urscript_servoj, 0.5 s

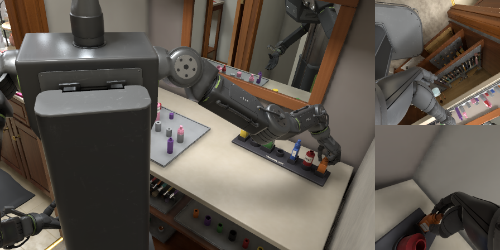R joints -26 52 49 50 17 -71 80, 76 -807 902, 0 1 -100, -66 -75 0, 20, tips 11 23 104, 21 54 106, 5 55 105, -8 35 47, -18 35 43. L joints -54 7 2 97 107 -50 55, 146 114 815, 64 -73 22, -5 25 97, 81, tips 13 10 103, 18 -89 104, 3 -90 105, -11 -90 102, -24 -88 86. Torso joints 848. Base. Camera -620 -2 1621, 78 -28 -56, -28 -96 8
servoj([-0.4548, 0.9110, 0.8480, 0.8735, 0.3022, -1.2369, 1.4011]) # right
rq_move(193) # right
set_thumb([0.011, 0.023, 0.104]) # right
set_index([0.021, 0.054, 0.106]) # right
set_middle([0.005, 0.055, 0.105]) # right
set_ring([-0.008, 0.035, 0.047]) # right
set_little([-0.018, 0.035, 0.043]) # right
servoj([-0.9397, 0.1242, 0.0388, 1.6849, 1.8631, -0.8650, 0.9631]) # left
rq_move(0) # left
set_thumb([0.013, 0.010, 0.103]) # left
set_index([0.018, -0.089, 0.104]) # left
set_middle([0.003, -0.090, 0.105]) # left
set_ring([-0.011, -0.090, 0.102]) # left
set_little([-0.024, -0.088, 0.086]) # left
set_torso([0.848])
set_base([0.000, 0.000, 0.0000])

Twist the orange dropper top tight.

servoj([-0.7935, 0.8244, 0.9896, 0.9517, 1.0534, -0.6870, 0.1286]) # right
rq_move(159) # right
set_thumb([0.012, 0.018, 0.104]) # right
set_index([0.020, 0.061, 0.106]) # right
set_middle([0.005, 0.061, 0.105]) # right
set_ring([-0.009, 0.034, 0.052]) # right
set_little([-0.018, 0.033, 0.048]) # right
servoj([-0.9383, 0.1234, 0.0384, 1.6826, 1.8630, -0.8649, 0.9619]) # left
set_base([0.000, 0.000, -0.0003])
